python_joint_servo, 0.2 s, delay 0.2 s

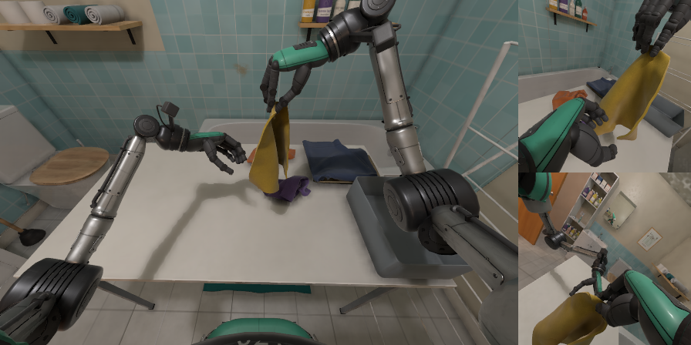R joints 65 14 -19 84 86 -102 -40, 496 -35 399, 0 31 -95, -4 95 31, 0, tips 19 41 124, 21 56 127, 2 50 124, -13 47 122, -28 49 109. L joints 33 26 -15 99 80 -80 17, 478 64 243, -39 -67 -63, -87 50 1, 44, tips 15 -18 124, 21 -76 125, 4 -76 125, -13 -77 121, -28 -78 109. Torso joints 314. Base. Head 0 41. Camera 110 0 573, 71 0 -70, 0 -100 0
right.servo_j([1.138, 0.237, -0.332, 1.461, 1.494, -1.776, -0.694])
right.gripper.move(0.000)
right.move_thumb(0.019, 0.041, 0.124)
right.move_index(0.021, 0.056, 0.127)
right.move_middle(0.002, 0.050, 0.124)
right.move_ring(-0.013, 0.047, 0.122)
right.move_little(-0.028, 0.049, 0.109)
left.servo_j([0.568, 0.446, -0.263, 1.723, 1.404, -1.399, 0.295])
left.gripper.move(0.044)
left.move_thumb(0.015, -0.018, 0.124)
left.move_index(0.021, -0.076, 0.125)
left.move_middle(0.004, -0.076, 0.125)
left.move_ring(-0.013, -0.077, 0.121)
left.move_little(-0.028, -0.078, 0.109)
torso.move(0.314)
base.move(0.000, 0.000, 0.000)
head.move(-0.001, 0.721)

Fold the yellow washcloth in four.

right.move_thumb(0.022, 0.080, 0.099)
right.move_index(0.018, 0.025, 0.112)
right.move_middle(0.005, 0.040, 0.118)
left.servo_j([0.566, 0.413, -0.306, 1.738, 1.368, -1.372, 0.307])
left.move_thumb(0.015, -0.017, 0.124)
left.move_little(-0.028, -0.079, 0.109)
